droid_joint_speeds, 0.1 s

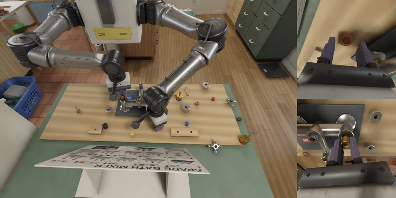R joints 94 5 -97 95 -86 83 -100, 449 88 974, 0 0 -100, 17 -99 0, 18. L joints 96 41 -114 93 94 -69 -12, 559 245 894, 0 0 -100, -89 -46 0, 50. Torso joints 303. Base. Camera 889 252 1485, -62 -6 -78, -4 100 -5

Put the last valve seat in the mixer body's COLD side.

[0.00, -0.01, 0.00, -0.01, 0.00, 0.00, 0.00, 0.85, 0.00, 0.00, 0.00, 0.00, 0.00, 0.00, 0.00, 0.47, 0.000, 0.000, 0.000, 0.00]
